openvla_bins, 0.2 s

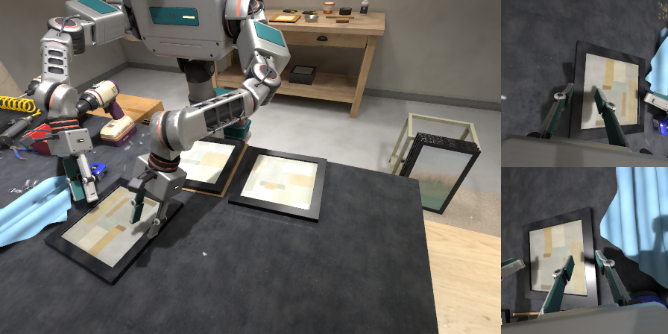R -467 76 715, 12 97 23, -89 1 45, 50. L -262 140 631, -40 81 42, -81 -53 25, 50. Camera 570, -5 -74 -67

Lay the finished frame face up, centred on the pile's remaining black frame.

128 133 132 128 128 128 89 129 133 132 128 128 128 88
